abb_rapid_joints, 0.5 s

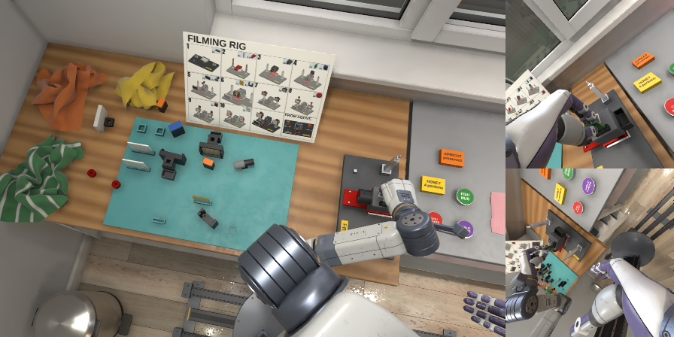R joints 39 64 -60 111 -58 65 -100, 365 -130 278, -47 88 4, 19 15 -97, 96, tips 15 -12 123, 21 106 124, 4 106 125, -13 107 122, -28 104 102. L joints 3 4 -31 120 -35 -105 58, 439 146 164, 4 5 -100, -75 -65 -6, 0, tips 14 -39 124, 23 -52 126, 6 -54 125, -10 -43 56, -22 -41 51. Torso joints 903. Base. Camera 15 219 1139, 21 23 -95, 74 -68 0
T_ROB_R: MoveAbsJ [39.0,64.5,-59.7,111.1,-58.0,64.9,-99.9], vmax, fine, tool0;
T_ROB_R: g_MoveTo 96.0;
T_ROB_R: Set_thumb [15.0,-12.0,123.1];
T_ROB_R: Set_index [21.1,105.7,124.2];
T_ROB_R: Set_middle [4.0,106.2,125.3];
T_ROB_R: Set_ring [-12.5,106.7,121.6];
T_ROB_R: Set_little [-28.1,104.4,102.2];
T_ROB_L: MoveAbsJ [3.3,4.0,-31.5,120.4,-34.7,-104.8,58.5], vmax, fine, tool0;
T_ROB_L: g_MoveTo 0.0;
T_ROB_L: Set_thumb [14.1,-39.1,124.5];
T_ROB_L: Set_index [23.4,-51.8,125.7];
T_ROB_L: Set_middle [5.8,-53.9,124.8];
T_ROB_L: Set_ring [-10.3,-43.0,56.2];
T_ROB_L: Set_little [-21.8,-41.5,51.3];
Set_torso [902.7];
Set_base [0.0,0.0,0.0];

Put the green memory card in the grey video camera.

T_ROB_L: MoveAbsJ [2.6,3.7,-32.3,118.5,-37.5,-103.7,61.4], vmax, fine, tool0;
T_ROB_L: Set_thumb [16.9,-56.9,117.8];
T_ROB_L: Set_index [20.7,-40.9,121.0];
T_ROB_L: Set_middle [5.4,-46.8,121.3];
T_ROB_L: Set_ring [-10.1,-42.9,56.1];
T_ROB_L: Set_little [-21.1,-40.9,51.7];
Set_base [0.0,-0.1,0.0];
